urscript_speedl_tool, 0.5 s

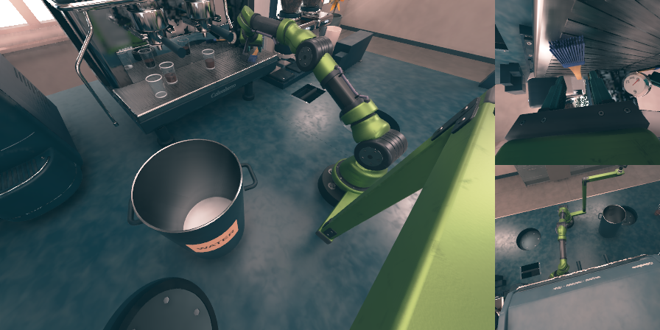R 33 303 932, 15 64 75, -98 0 20, 46. Camera 538, 0 80 60, 100 0 0

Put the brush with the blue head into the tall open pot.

speedl(in_tool([0.004, 0.002, 0.047, 0.00, 0.00, 0.00]), a=5)
rq_move(131)
